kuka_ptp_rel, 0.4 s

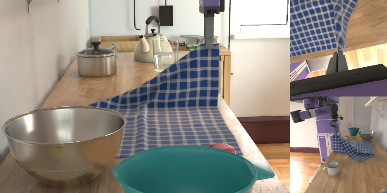R joints -5 85 -83 116 -90 98 31, 539 379 209, -3 0 -100, 100 0 -3, 3. Torso joints 543. Camera -946 603 424, 97 -2 -25, -2 -100 -2

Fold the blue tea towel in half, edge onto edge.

PTP_REL {A1 -7.89, A2 1.12, A3 0.71, A4 7.63, A5 2.25, A6 -0.32, A7 15.71}
GRIP(5.9)
SET_torso({t1 0.9})
